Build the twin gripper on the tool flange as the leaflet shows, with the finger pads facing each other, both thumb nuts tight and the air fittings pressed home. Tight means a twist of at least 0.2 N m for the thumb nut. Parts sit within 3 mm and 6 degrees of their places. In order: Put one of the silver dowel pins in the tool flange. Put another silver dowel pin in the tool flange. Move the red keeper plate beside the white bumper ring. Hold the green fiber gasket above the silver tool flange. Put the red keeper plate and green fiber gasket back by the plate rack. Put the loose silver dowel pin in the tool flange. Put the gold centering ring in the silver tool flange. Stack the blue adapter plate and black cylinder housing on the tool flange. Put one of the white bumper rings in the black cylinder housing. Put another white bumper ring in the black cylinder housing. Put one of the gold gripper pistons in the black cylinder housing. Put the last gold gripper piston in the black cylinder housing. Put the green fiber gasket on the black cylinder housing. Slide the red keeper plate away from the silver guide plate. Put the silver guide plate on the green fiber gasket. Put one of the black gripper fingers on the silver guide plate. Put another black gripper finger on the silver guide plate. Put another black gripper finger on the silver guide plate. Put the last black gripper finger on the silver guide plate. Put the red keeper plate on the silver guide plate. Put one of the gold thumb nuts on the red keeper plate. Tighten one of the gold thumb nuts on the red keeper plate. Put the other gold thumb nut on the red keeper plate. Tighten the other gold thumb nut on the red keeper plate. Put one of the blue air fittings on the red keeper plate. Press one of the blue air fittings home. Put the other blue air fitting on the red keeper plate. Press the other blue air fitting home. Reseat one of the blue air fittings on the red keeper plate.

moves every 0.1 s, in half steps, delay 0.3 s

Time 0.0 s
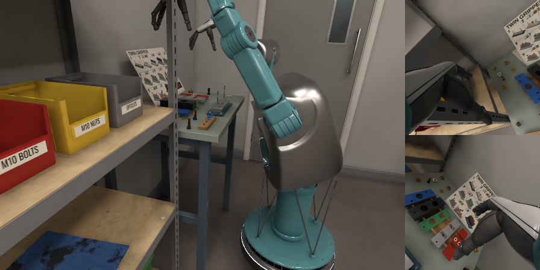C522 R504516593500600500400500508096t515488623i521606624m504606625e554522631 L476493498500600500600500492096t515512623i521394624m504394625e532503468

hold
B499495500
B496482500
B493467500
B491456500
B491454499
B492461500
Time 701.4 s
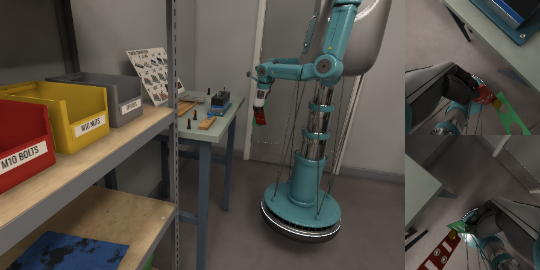C522 R595588625472567432519574565000t515541623i523548625m507550625e675525653 L579587579521568570524427564000t516460623i524449625m506448625e628525512

R500458500i497481491m500489494e500458500 L501458502e500458500
R499460498t502530484i496491496e498458501 L501460502e500458500
R499458498i497492497m501490495e498458505 L500458500e500458500
R500458500i496490495e498458510 L500458500e502458499
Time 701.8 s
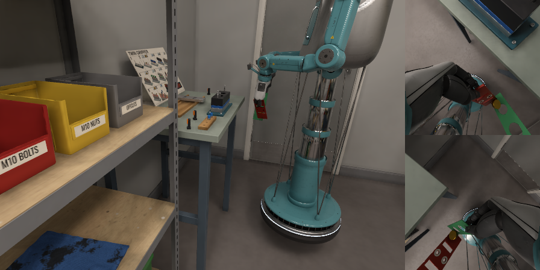C522 R595579625472567432519574565000t515541623i525548625m505549625e675516653 L579578579521568570524427564000t516460623i524449625m506448625e628516512

R502458499e499458507 L500458500e502458499
R502460499t502529485m500487493e500458504 L502458499e500458500
R500460500i496486494m500487492e498458501 L502460499e500458500
R500460500e500458500 L500460500t508467482i495519490e500458500
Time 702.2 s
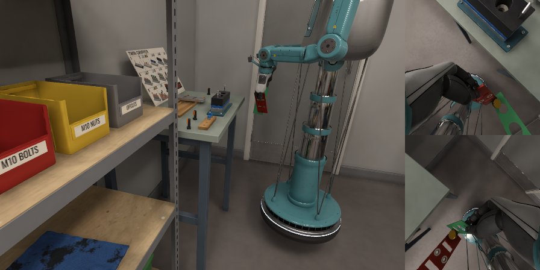C522 R595569625472567432518574565000t515541623i524549625m505550625e675505654 L579568580521568570524427564000t516460623i524449625m506448625e628504513

R500458500i496484492m500488493e500458500 L501458502e500458500
R502458499i497481490m501490494e500458500 L501458502e500458500
R500458500e500458500 L500458500i497518491m499515492e500458500
R499460498i496488495m499488493e499458498 L500460500e500458500
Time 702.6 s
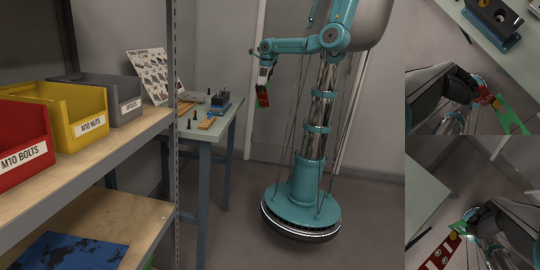C522 R595560625472567432518574565000t514541623i520550625m504549625e675495655 L579559579521568570524427564000t516460623i523448625m506448624e628495513

R499468498i497490495e497458499 L500468500e499458503
R500478500i496487494m499487493e497466499 L501478502i498518491m500515491e499466503
R500486500i497484493m497483490 L501486502
Ri496494498m496482489
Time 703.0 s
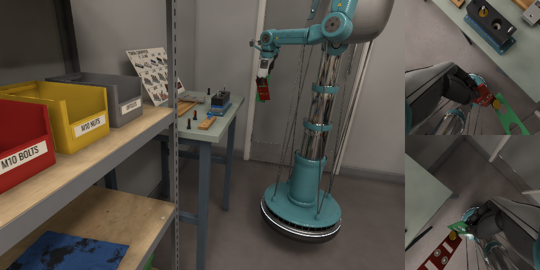C522 R595552625472567432519574565000t514541623i523548625m506549625e675488654 L579551579521568570524427564000t516460623i522448625m505449625e628488513

Ri496496498m498484490 Lt506468483i499517492
Rt504530484i497492496m499486492
Ri497489495
Lt504468483i498519491m500513492
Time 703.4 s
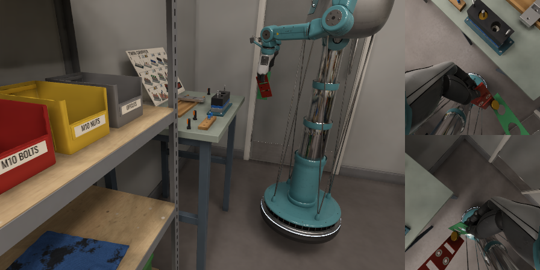C522 R595549625472567432518574565000t513540623i524547625m506549625e674484654 L579548580521568570524427564000t517460623i520447625m505450624e628484513

Ri497494497m499487492
Rt505531484i497498499
hold
Ri496491496m498485491 Lt504468483m500514492 B506500500
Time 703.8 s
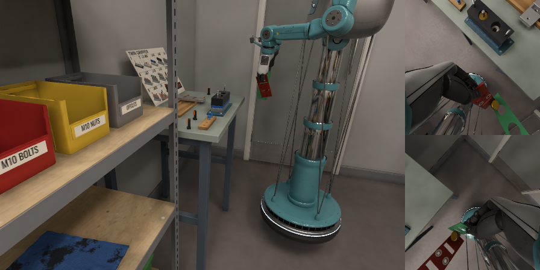C522 R595549625471567432518574565000t513540623i525545624m506550625e675484654 L579548580521568570524427564000t517460623i522447625m505450624e628484513

Ri495488495m498484491 B518501500
R496500502497500499500 B533503500
Lt502468483m498512493 B545503500
Rt505529485i496484492m499485491 Li498518491m498511494 B552503500
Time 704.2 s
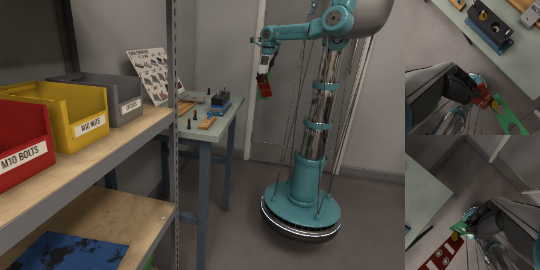C522 R594548625471567432518574565000t514541623i525549625m507550625e671484655 L578548580521568570524427564000t517460623i521447625m506449624e625484514

Ri497483491m499486492 B553504500
Ri497484492 B548504500
Ri496489495 B538502500
B523501500
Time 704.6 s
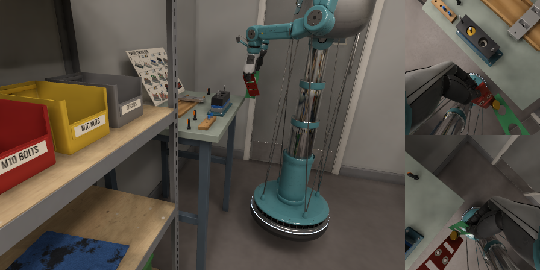C522 R576549629472567432519574565000t513541623i522549625m506550625e656484659 L560548584521568570524427564000t518460623i521448625m509449625e609484517

Ri496486494 B508501500
Ri497484492 Lt501468483
Ri496485493
Ri496491496
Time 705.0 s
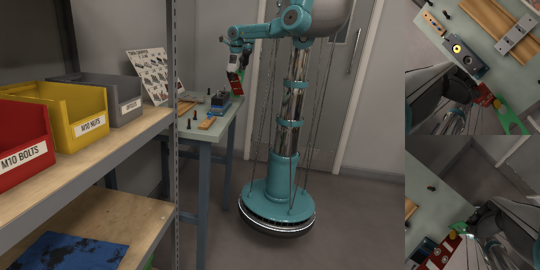C522 R557549633472567431519574565000t513541623i522549625m506550625e638484663 L542549588522568570523427564000t518460623i521448625m509449625e592484521

Ri496489495
hold
Rt506529485i496487494
Ri497482491 Lt500469483m497512493
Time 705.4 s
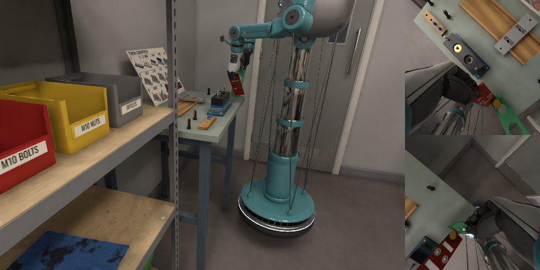C522 R559549633472567431519574565000t514541623i524548625m506550625e639484662 L544548588521568570524427564000t518460623i521448625m509448625e593484521

hold
Ri497484492
Ri497488495m499486492
hold
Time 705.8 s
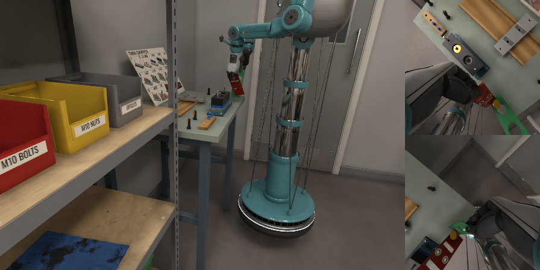C522 R559549633472567431519574565000t514541623i522549625m506550625e639484662 L544548588521568570524427564000t518460623i521448625m509448625e593484521

Ri496490496
Rt505530484i495495497m499485491 Li498517492m496514492
hold
Ri495489495
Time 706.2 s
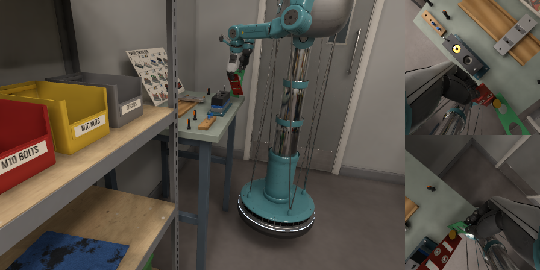C522 R559549633472567431519574565000t515541623i526547625m506550625e639484663 L543548588521568570524427564000t516460623i521448625m509448625e592484521

R496500502t505529485i495485493m499486492 L496500502
R492500502 L492500502
R484500503 L483498506
R475498508i495488495m498484490 L476498509t501470484m497515491
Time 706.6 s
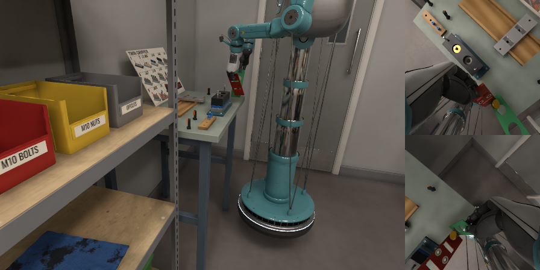C522 R559549633472567431519574565000t515542623i524550625m505550625e639484663 L543548588521568570524427564000t516459623i522447625m507448625e593484521

R468498511i495490496 L468500511
R461500512 L461500512e460492515
R457500512i495488494m498485491e456494510 L458498514e452488510
R455498513e452490521 L455498513
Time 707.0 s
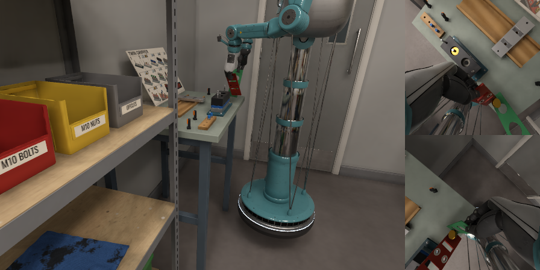C522 R556549634472567431519574565000t515541623i525548625m507550625e635484662 L540548589521568570524427564000t516459623i522447625m508448625e590484523

R456498515 L455500513
R459500515 L458500514
R464500513 L463498511
R469500510i495487494m498484490 L469498510
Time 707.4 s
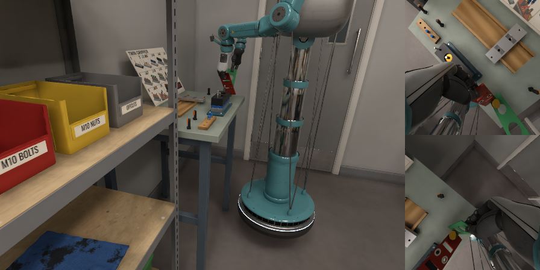C522 R547549637472567431519574565000t515541623i524549625m507550625e626483664 L531548591521568570524427564000t516460623i522448625m508448625e581482526

R477500507 L478500506
R484498503 L487500504
Ri495489495m499486492 L493498503
hold
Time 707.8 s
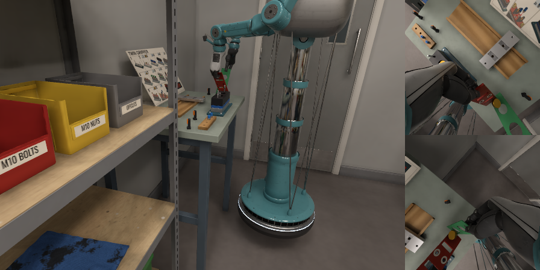C522 R538549640472567431519574565000t515541623i524549625m507550625e618481664 L523548594521568570524427564000t516460623i522448625m508448625e574480532

R500500500 L500500500
Rt506529485i495486494
hold
Lt500470484i498516492
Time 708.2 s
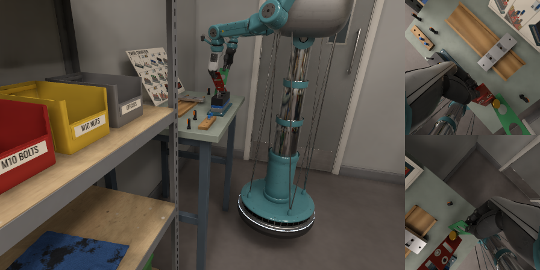C522 R536549640472567431519574565000t515541623i524549625m506550625e616480664 L521548595521568570524427564000t516460623i522448625m508448625e573479533

R502502499i495488494 L500502500
R502504499 L500504500
R500508500499500498500i495489495 L501508502
R498512501498500496500 L501512502i501517492m497516491
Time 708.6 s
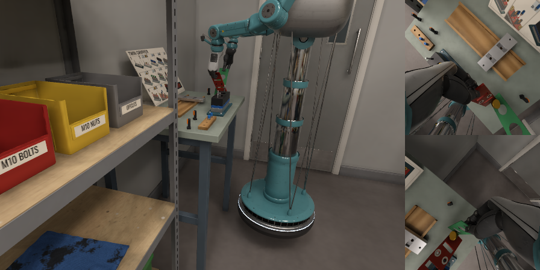C522 R536549640472567431519574565000t515541623i525548625m506549625e616480664 L521548594521568570524427564000t516460623i520448625m508448625e573479533

R498514501497500495500i494490495 L500514500
R497512499496500495500 L499512498
R497510499 L500510500
R500508500499500498500i494487494 L500508500
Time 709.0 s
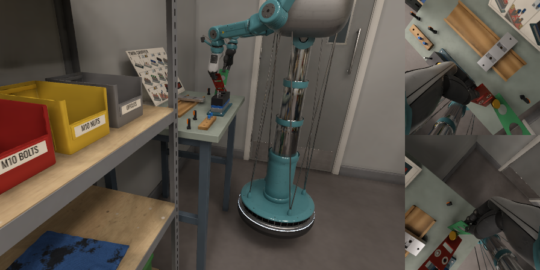C522 R536551640473567431520574565000t516541623i527548625m506549625e615480663 L521550595521568570524427564000t515459623i519448625m507448625e573479534

hold
Ri495484493
Ri496480490m499487493
hold
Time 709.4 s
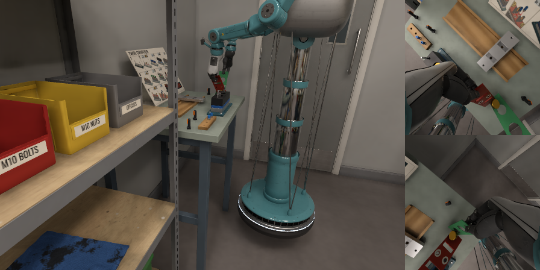C522 R536553640475567431522574564000t515541623i524550625m506549625e612479663 L521553594521568570524427564000t515459623i520448625m506448625e572479535

Rt504529485i495484492m499487492 Lt500471485m498516490
R500500500i495487494m498485491
hold
Rt505530484i495490495m499486491
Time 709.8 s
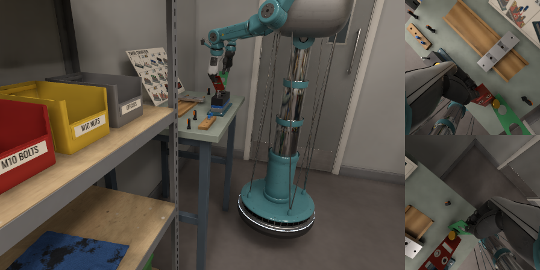C522 R536553640475568431522574564000t516541623i524548625m507549625e612479663 L521553594521568570524427564000t514459623i520448625m506448625e572479535

Ri494491496m499486492
R499498498502500499500 L500500500498500501500
R499498498504500498500i494489495m500487493 L501500502496500502500
R499498498505500497500i494485493m500488493 L499498503495500503500
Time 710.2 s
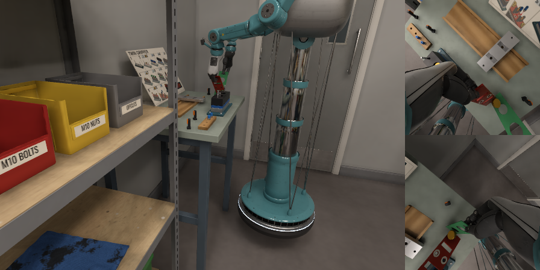C522 R536553640475568431522574564000t516541623i526547625m506549625e612479663 L521553594521568570524427564000t514460623i520448625m507448625e572479535

R500500500507500497500 L501498502494500501500
R500500500508500498500i494487494 L501500502494500501500
R499500498506500499500t504529485i494486493 L500500500495500503500
R501500497505500497500 L501500502496500502500
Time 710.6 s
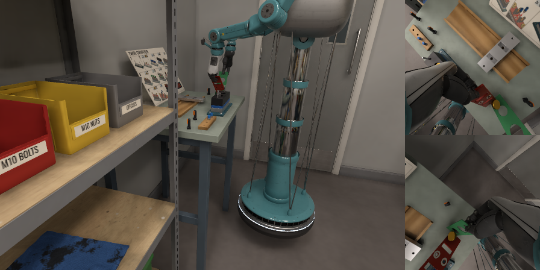C522 R536553640476570433523571566000t516541623i526549625m505549625e611479662 L520553594520570568525429566000t514460623i520448625m507448625e572479535

R502500499507500497500 L503500501496500500500
R500500500507500497500 L500500500494500501500
R499500498505500497500 L500500500495500503500
R499500498507500497500 L500500500495500503500
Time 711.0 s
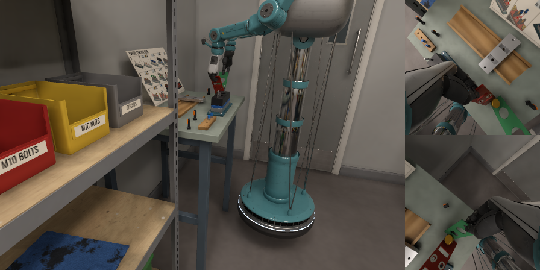C522 R536554640477574437524567570000t516542623i525548625m505549625e610479661 L521553595519574565526432569000t514460623i520448625m507448625e572479536

R499498498508500498500 L500500500495500503500m498517490
R499498498508500498500 L501500502496498502500
R500498500505500497500 L501500502496498500500
R500500500 L501500502496500500500
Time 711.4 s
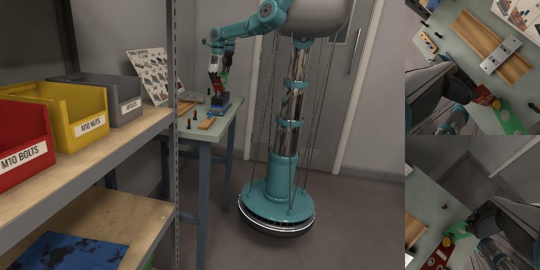C522 R536554640479579442526562574000t516542623i525548625m505549625e609479660 L521553594518577561527436572000t514460623i520448625m507448625e572479537

hold
R500500500500500500500
hold
hold
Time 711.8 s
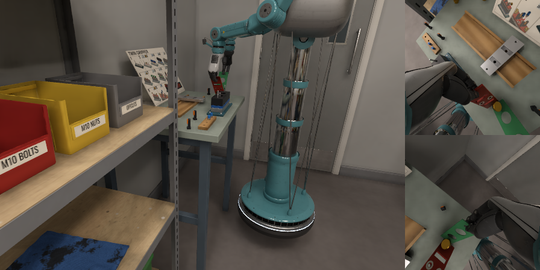C522 R536554640480582446527558577000t516543623i525548625m505549625e608478659 L520553594517579559527439575000t513459623i520448625m505448625e572478539

hold
R501500502500500500500 L500500500
R501500502502500499500 L497500499498500501500
R501500502
R498500501502500499500t504526486i493485493m500487493 L497500499
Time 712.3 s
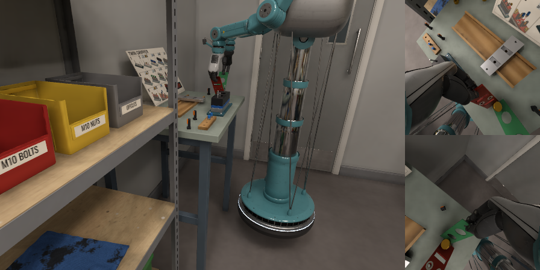C522 R536554640480582446527557577000t516543623i525548625m505549625e607478658 L520553595517579558527439575000t513459623i520448625m505448625e572478539

R499500503 L497500499
R501500502502500499500 L495498498498500501500
Rm499485491
R501498502502500499500 L497500499498500501500
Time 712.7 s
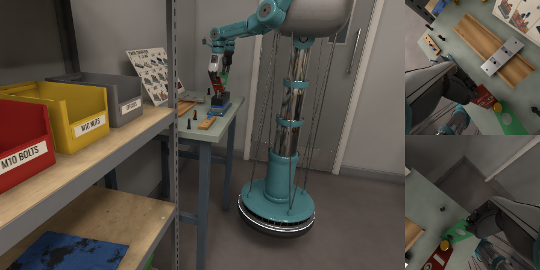C522 R536554641481583447527556578000t516543623i525548625m505550625e607478658 L520553594517580558527440575000t513459623i520448625m505448625e571478539

hold
R499500503 L498500501498500501500
R499500503502500499500 L496500500
L496500500497500499500
